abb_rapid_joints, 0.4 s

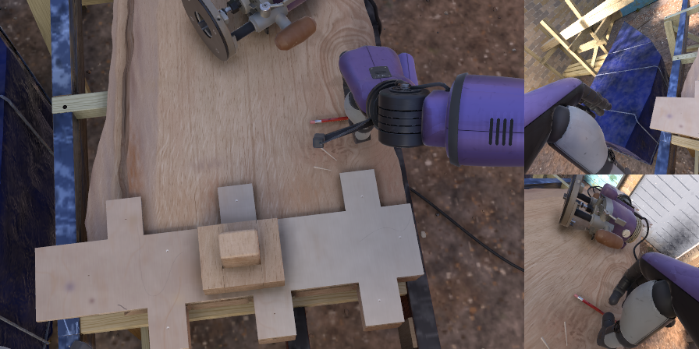R joints -43 102 33 109 54 -65 86, 705 -764 131, 0 0 -100, 70 -71 0, 7, tips 30 58 196, 31 106 198, 11 76 129, -17 70 116, -37 68 104. L joints 71 1 -42 90 21 -111 46, 847 -2 329, 0 0 -100, -100 0 0, 168, tips 26 18 216, 37 -182 218, 7 -183 219, -22 -184 213, -49 -181 180. Torso joints 407. Camera 436 -169 1505, 23 -26 -94, -79 -62 -2
T_ROB_R: MoveAbsJ [-43.3,102.0,33.3,108.7,54.0,-65.1,85.9], vmax, fine, tool0;
T_ROB_R: g_MoveTo 6.7;
T_ROB_R: Set_thumb [29.5,58.2,195.7];
T_ROB_R: Set_index [30.6,106.3,198.3];
T_ROB_R: Set_middle [10.9,75.8,129.4];
T_ROB_R: Set_ring [-17.1,70.0,115.6];
T_ROB_R: Set_little [-37.4,68.0,104.3];
T_ROB_L: MoveAbsJ [71.4,0.5,-42.2,89.9,21.3,-111.1,46.1], vmax, fine, tool0;
T_ROB_L: g_MoveTo 168.0;
T_ROB_L: Set_thumb [26.3,18.5,216.2];
T_ROB_L: Set_index [36.9,-182.4,218.3];
T_ROB_L: Set_middle [6.9,-182.9,219.2];
T_ROB_L: Set_ring [-21.9,-183.9,212.8];
T_ROB_L: Set_little [-49.1,-180.8,180.0];
Set_torso [406.9];

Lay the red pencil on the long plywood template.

T_ROB_R: MoveAbsJ [-44.4,102.3,32.7,108.6,53.0,-63.9,87.3], vmax, fine, tool0;
T_ROB_R: g_MoveTo 6.5;
T_ROB_R: Set_thumb [29.7,58.0,195.9];
T_ROB_R: Set_index [30.4,106.4,198.4];
T_ROB_R: Set_middle [10.8,75.9,129.5];
T_ROB_R: Set_ring [-17.2,70.1,115.6];
T_ROB_R: Set_little [-37.0,68.0,104.4];
